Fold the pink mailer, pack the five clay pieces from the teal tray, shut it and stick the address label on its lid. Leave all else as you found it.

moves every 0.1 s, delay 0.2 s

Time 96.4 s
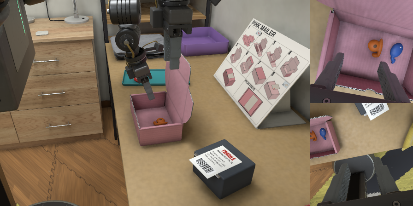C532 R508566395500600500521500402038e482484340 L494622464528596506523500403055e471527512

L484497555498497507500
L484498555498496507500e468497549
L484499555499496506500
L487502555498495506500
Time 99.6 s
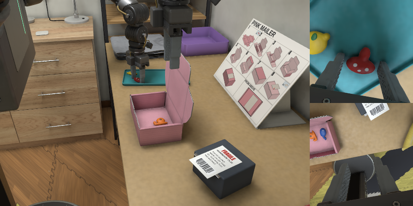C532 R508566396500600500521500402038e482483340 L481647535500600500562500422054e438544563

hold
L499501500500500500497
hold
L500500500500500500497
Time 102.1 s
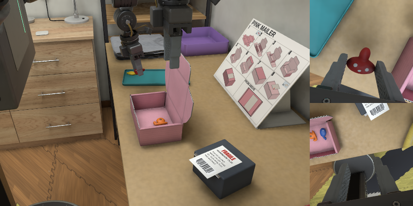C532 R508565396500600500521500402038e482483340 L484622502520598507537499407045e450527550

L515502449502507496500e530502452
L516502449501507495500e526501450
L517504451501506495500e523505450
L518516463501505497500e517515463
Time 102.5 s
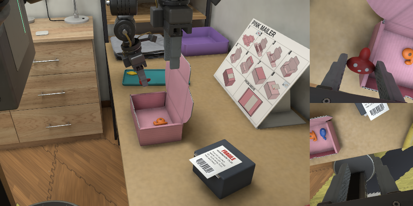C532 R508566396500600500521500402038e482483340 L490622480527596507527500404045e464527530

L519530477501503498500
L518540492
L516540501500501499500
L509535503
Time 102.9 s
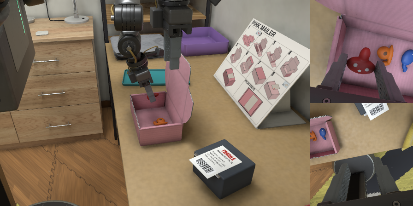C532 R508566395500600500521500402038e482483340 L498631466531595507521500402045e471533514

L503525502
L499513501
L499504501
hold
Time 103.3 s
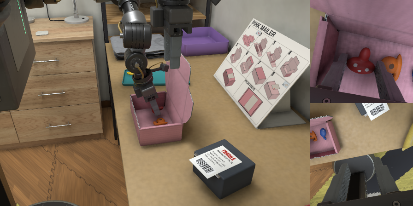C532 R508566396500600500521500402038e482483340 L501644467531595507520500402045e472544513

L500500501
hold
L500500500500500500509
hold
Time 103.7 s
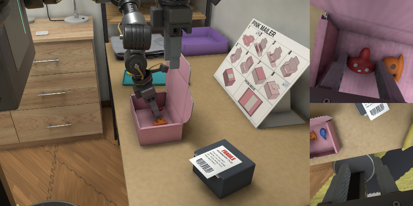C532 R508566396500600500521500402038e482483340 L501644467532595507520500402045e472545513

hold
hold
L500497500
L499492500
L495479499
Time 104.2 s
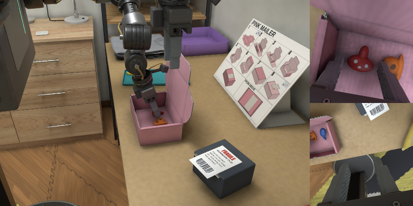C532 R508566396500600500521500402038e482483340 L501644467532595507520500402054e472545513

L489462498e499467500
L483454503500500501500
L481456513500500503500
L480468529499501505500
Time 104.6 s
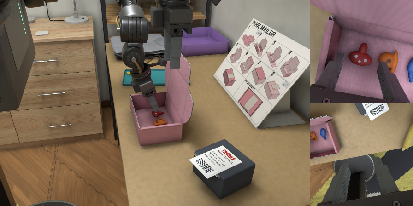C532 R508566396500600500521500402038e482483340 L499635466532595507520500402054e472538514

L481483544499502507500
L482494554499503509500
L483497556498503509500
L483498555498502509500e465496550
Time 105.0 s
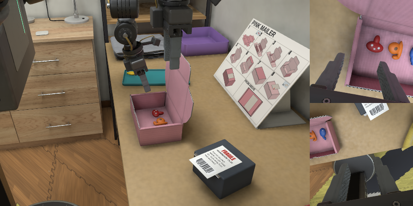C532 R508566395500600500521500402038e482483340 L491622477527596505519500402054e466527526

L484498554499502509500
L485501555499503508500
L487505555499504506500
L489508556500505505500
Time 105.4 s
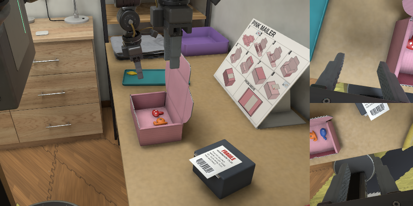C532 R508565396500600500521500402038e482483340 L484621500514599502515500401054e452526548

L491511556500506505500
L492513555500506504500e471506522
L492513554500506503500
L492512554500506503500
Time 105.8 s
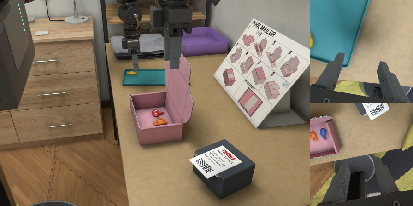C532 R508566396500600500521500402038e482483340 L480624523506600501508500400054e437529562

L492513555500506504500
L493511543500504503500
L497505522
hold
